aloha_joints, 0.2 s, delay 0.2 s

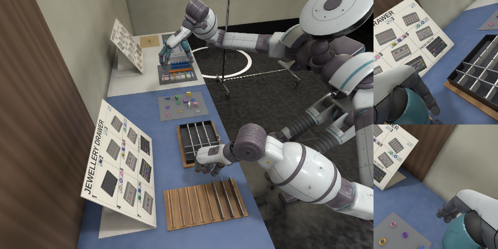R joints 114 52 -44 111 -115 103 -136, 746 -274 234, 0 0 -100, 100 0 0, 119, tips 21 -14 152, 30 130 154, 6 130 155. L joints 95 56 -43 105 74 -76 9, 785 277 60, 0 -4 -100, -86 51 -2, 2, tips 21 -42 154, 24 -74 155, 9 -54 93. Torso joints 280. Base. Camera 966 719 742, -17 -71 -68, -96 28 -5
[1.661, 0.977, -0.744, 1.833, 1.292, -1.325, 0.163, 0.02, 0.021, -0.042, 0.154, 0.024, -0.074, 0.155, 0.009, -0.054, 0.093, 1.982, 0.907, -0.761, 1.933, -2.014, 1.790, -2.376, 1.00, 0.021, -0.014, 0.152, 0.030, 0.130, 0.154, 0.006, 0.130, 0.155, 0.280, 0.000, 0.000, 0.000]

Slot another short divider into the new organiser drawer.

[1.657, 1.045, -0.756, 1.864, 1.139, -1.354, 0.435, 0.02, 0.021, -0.042, 0.154, 0.024, -0.074, 0.155, 0.009, -0.053, 0.092, 1.981, 0.907, -0.762, 1.933, -2.015, 1.790, -2.376, 1.00, 0.021, -0.013, 0.152, 0.030, 0.130, 0.154, 0.006, 0.130, 0.155, 0.280, 0.000, 0.000, 0.000]
